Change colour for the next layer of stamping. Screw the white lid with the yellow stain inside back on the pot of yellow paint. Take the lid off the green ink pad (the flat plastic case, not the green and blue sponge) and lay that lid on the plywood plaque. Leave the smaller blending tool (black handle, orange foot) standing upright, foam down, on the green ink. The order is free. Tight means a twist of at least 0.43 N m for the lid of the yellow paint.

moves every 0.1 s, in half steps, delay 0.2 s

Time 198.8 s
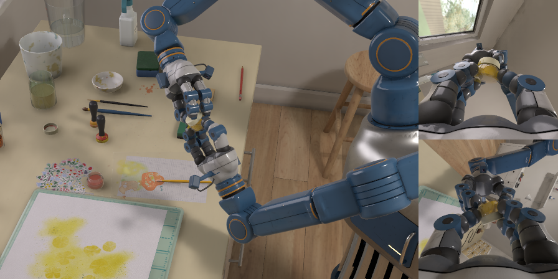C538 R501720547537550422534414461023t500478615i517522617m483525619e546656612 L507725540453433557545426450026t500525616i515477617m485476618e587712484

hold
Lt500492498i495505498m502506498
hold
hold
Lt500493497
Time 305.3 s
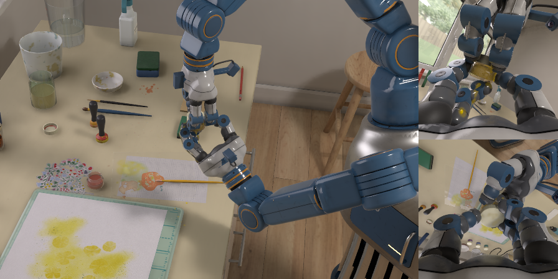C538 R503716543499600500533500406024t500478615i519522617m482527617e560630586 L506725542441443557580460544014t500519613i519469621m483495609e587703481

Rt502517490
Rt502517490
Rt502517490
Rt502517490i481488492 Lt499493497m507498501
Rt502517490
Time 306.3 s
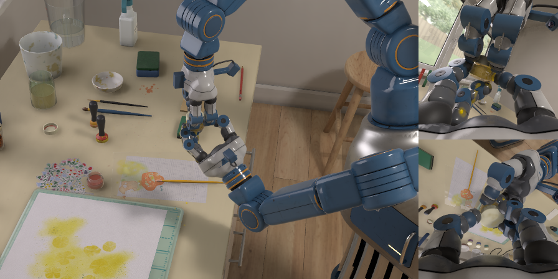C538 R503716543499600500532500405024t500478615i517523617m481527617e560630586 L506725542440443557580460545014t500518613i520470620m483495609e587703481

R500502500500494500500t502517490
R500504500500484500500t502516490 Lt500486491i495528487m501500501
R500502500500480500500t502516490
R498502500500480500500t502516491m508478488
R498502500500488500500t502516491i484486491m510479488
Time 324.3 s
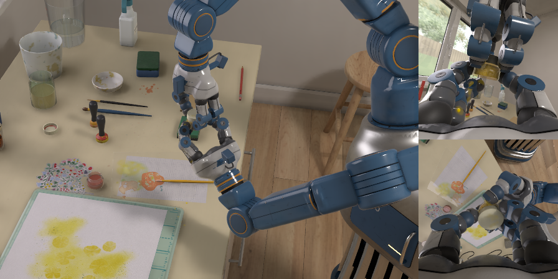C538 R503716543506600497566494425028t500474615i518524617m482526617e557632588 L505725542449440561585477548025t500525615i517472618m485483615e586707485

Rm501503500
Rm500502500
Rt500498500i499502500m501501500
R500500500500498500500i499502500m502500500
R500498500499486504500i499502500
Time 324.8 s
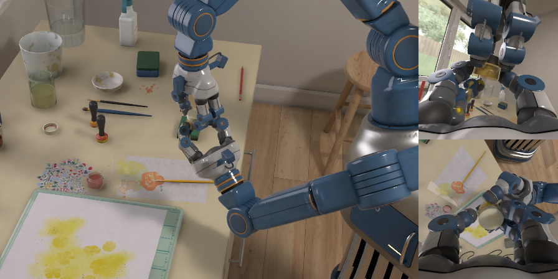C538 R503716543506600497566494425034t500471615i517527617m482529617e557632587 L505725542449440561585477548025t500525615i517472618m485483615e586707485

R502496500500474510500t500499501
R502494500501468514500m501500500
R502494500500470512500i499501500
R502498500500482508500t500499500
hold
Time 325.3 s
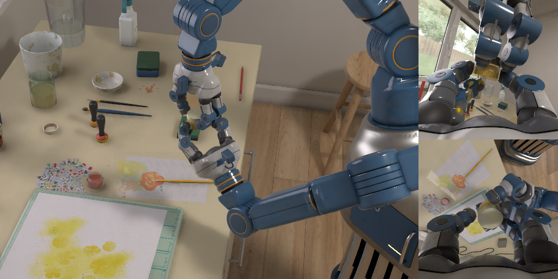C538 R503715543500600498577499437037t500470616i516529617m484529617e558631588 L505725542449440561585477548025t500525615i517472618m485483615e586707485

hold
R500498502
hold
hold
R500500500
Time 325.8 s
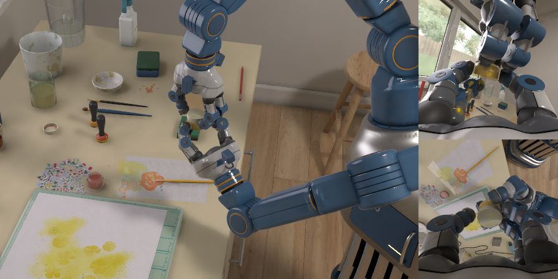C538 R503715543497600498582501443038t500469616i515530617m485529617e560630589 L505725542449440561585477548025t500525615i517472618m485483615e586707485

hold
hold
Rt500505500i500496500m500495500
hold
Rt500505500i500496500m500495500
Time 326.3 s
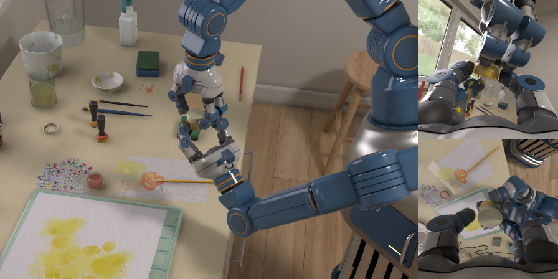C538 R503715543497600498582501443038t500469616i515530617m485529617e560630589 L505725542449440561585477548025t500525615i517472618m485483615e586707485

Rt500505500i500495500m500499500
Rt500500499i500495500
Rt500499500i500495500m500500499
Rt500504499i500497499m500496499
Rt500513495i500491496m500489496
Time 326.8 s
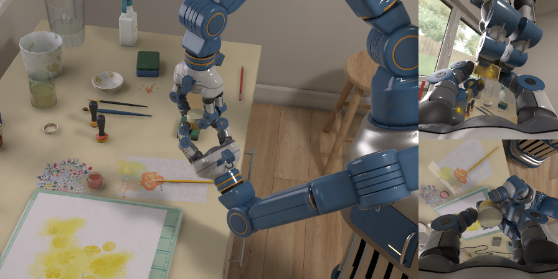C538 R503715543497600497582501443031t500473616i515527618m485527618e560630589 L505725542449440561585477548025t500524615i517472618m485483615e586707485

Rt500520490i500486493m500484493
Rt500521488i500483491m500482491
Ri500483491m501481491
Rt500518489m502481491
Rm503481491
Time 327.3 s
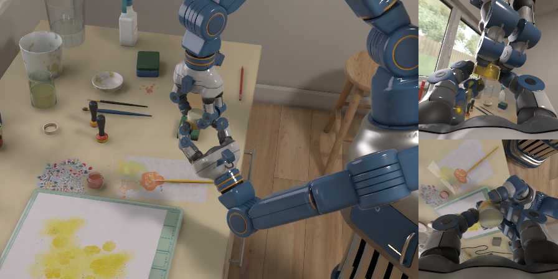C538 R503715543497600497582501443027t500477615i515525617m483526618e560630589 L505725542449440561585477548025t500524615i517472618m485483615e586707485

R502498502500504500500 L502500500502500498500t500488494i498515494m500503498
R502498502500512500500 Lt500482489i498521490m500508495
R502500500500520500500 L502500502503500495500t500481489m500509495
R502500502502524500500 L502502502503500495500t500483490i496522490
R502498502502522500500 L502502500503500495500i495523489m500503499
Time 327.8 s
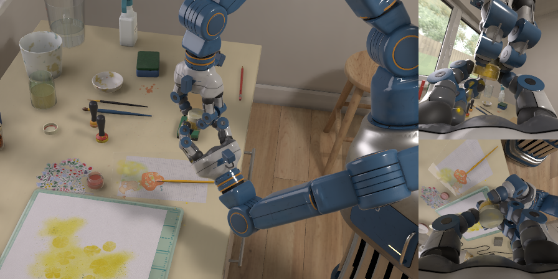C538 R503715543497600498580501439026t500477615i516525617m483526617e560630589 L505725542448440561584476548022t500523615i518472618m485485613e586707484

R500498502500520500500t500517490i496483492m503481491 Lt500486492i494525488
R500498502500520500500
R502498502500520500500i493484492
R502496502500516500500
R502496502500510500500
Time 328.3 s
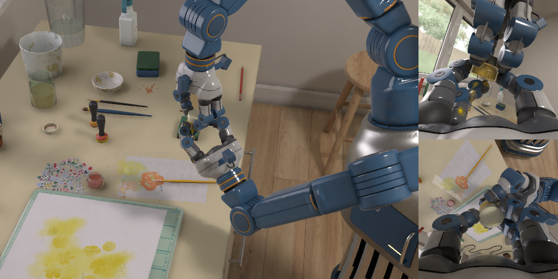C538 R503716543496600499566501425025t500477615i519524617m484526617e560630588 L505725543447440560584473547018t500521613i519470619m485491611e586706484

hold
Ri491485492m503481490
hold
hold
hold
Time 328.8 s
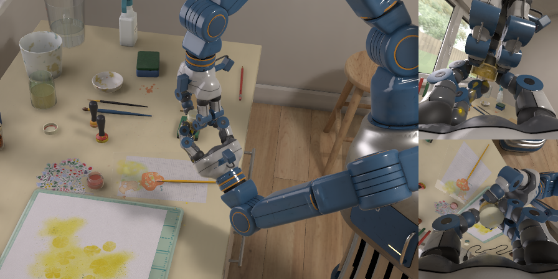C538 R503715543496600499561501421025t500477615i519523617m485526618e560629588 L505725542447440560584473547018t500521613i518470620m485491611e586706484

Ri490485491m503481490 Lt500487493i496526486
hold
Ri489485491m504481490
hold
hold
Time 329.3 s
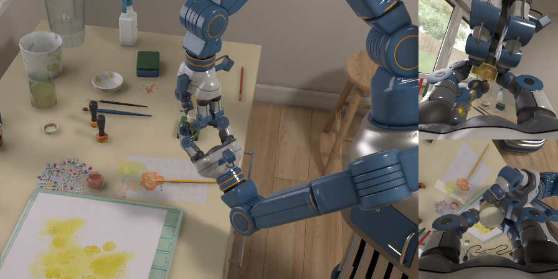C538 R503715543496600499561501421025t500477615i519523617m485526618e560629588 L505725542447440560584473547018t500521613i518470619m485491611e586706484

hold
Ri488485491
hold
hold
Lt500488494i495527486
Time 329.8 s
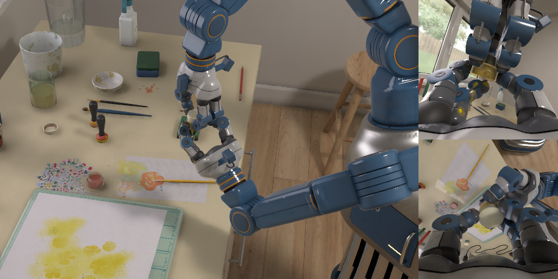C538 R503716543496600499561501421025t500476615i518523617m485526618e560629588 L505725542447440560584473547018t500521613i518470619m485491611e586706484

hold
Ri487485491m505481490
hold
hold
hold
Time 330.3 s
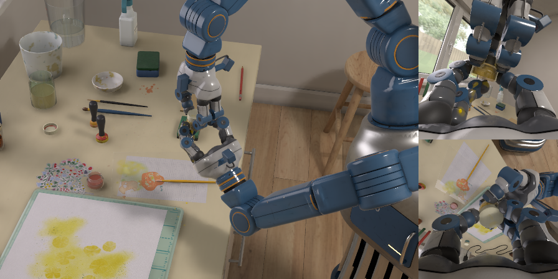C538 R503715543496600499561501421026t500476615i518523617m485526618e560629588 L505725542447440560584473547018t500521614i517470619m485491611e586706484

hold
hold
hold
Rt501518490i486485491m506481490
hold
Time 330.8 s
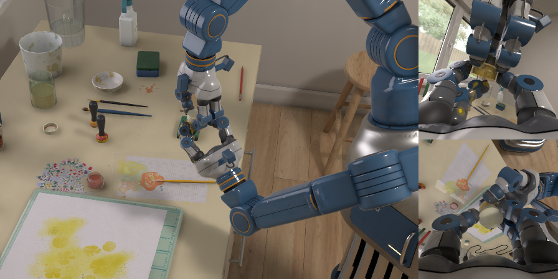C538 R503715543496600499561501421026t500476615i517523617m485526618e560629588 L505725542447440560584473547018t500521614i517470619m485491611e586706484

hold
hold
Li495527485
hold
hold
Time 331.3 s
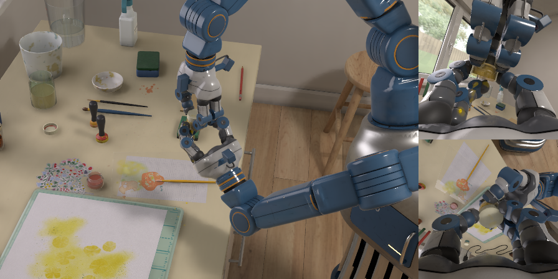C538 R503715543496600499561501421026t500476615i517523617m485526618e560629588 L505725542447440560584473547018t500521614i517470619m485491611e586706484

hold
Rt501518490i485485491
hold
hold
hold
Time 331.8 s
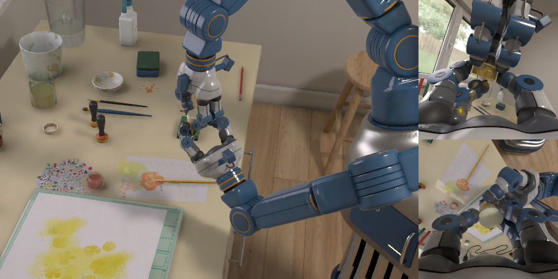C538 R503715543496600499561501421026t500476615i517523617m485526618e560629588 L505725542447440560584473547018t500521614i517470619m485491611e586706484

hold
Lt500488495i496527484
hold
hold
hold
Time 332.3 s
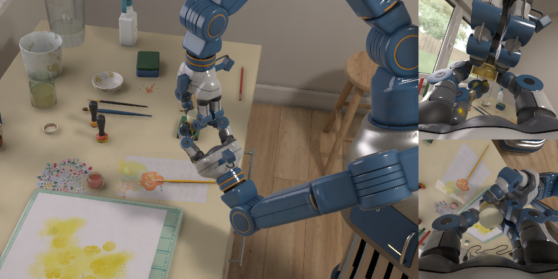C538 R503715543496600499561501421026t500476615i517523617m485526618e560629588 L505725542447440560584473547018t500521614i517470619m485491611e586706484

Rt501518490i484486491m507480490
hold
hold
hold
hold
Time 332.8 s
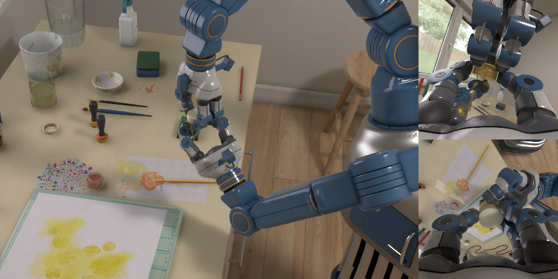C538 R503715543496600499561501421026t500476615i516523617m485526618e560629588 L505725542447440560584473547019t500522615i517471619m485491611e586706484

hold
hold
hold
hold
hold
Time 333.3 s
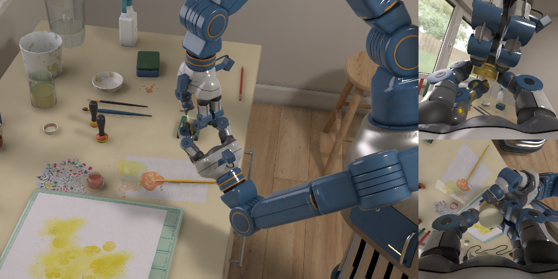C538 R503715543496600499561501421026t500476615i516523617m485526618e560629588 L505725542447440560584473547019t500522615i517471619m485491611e586706484

hold
Rt501518490i483486490m507480489
hold
hold
hold
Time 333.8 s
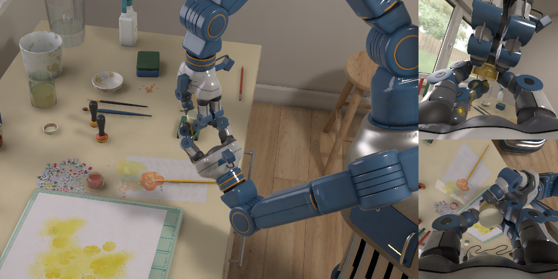C538 R503715543496600499561501421026t500476615i516523617m485526618e560629588 L505725542447440560584473547019t500522615i517471619m485491611e586706484

hold
hold
hold
hold
hold
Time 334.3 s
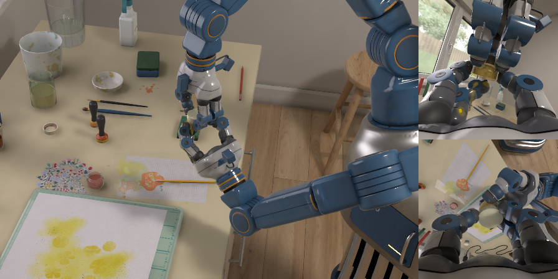C538 R503715543496600499561501421026t500476615i516523617m485526618e560629588 L505725542447440560584473547019t500522615i517471619m485491611e586706484

hold
hold
hold
Rt501518490i482486491
Rt501518490
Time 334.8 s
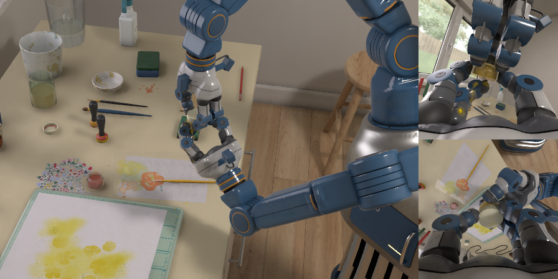C538 R503715543496600499561501421026t500476615i516523617m485526618e560629588 L505725542447440560584473547019t500522615i517471619m485491611e586706484

Rt501518490
Rt501518490i482486490
Rt501518490
R500498500500510500500t501518490
R500498500500516500500t501518490
